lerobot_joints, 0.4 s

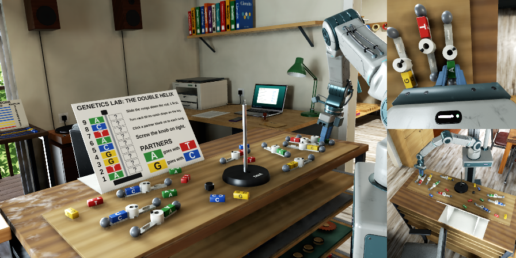R joints 59 57 -24 79 46 45 -80, 283 -612 27, 23 -12 -97, -41 -91 1, 17. Torso joints 582. Camera 182 803 401, 43 -88 -22, -90 -43 -6
{"j1.pos": 59.3, "j2.pos": 56.6, "j3.pos": -24.2, "j4.pos": 79.3, "j5.pos": 46.2, "j6.pos": 44.9, "j7.pos": -80.1, "grip.pos": 16, "t1.pos": 582.1}

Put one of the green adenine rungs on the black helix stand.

{"j1.pos": 58.9, "j2.pos": 54.7, "j3.pos": -24.6, "j4.pos": 80.0, "j5.pos": 45.7, "j6.pos": 46.0, "j7.pos": -79.1, "grip.pos": 0, "t1.pos": 582.2}
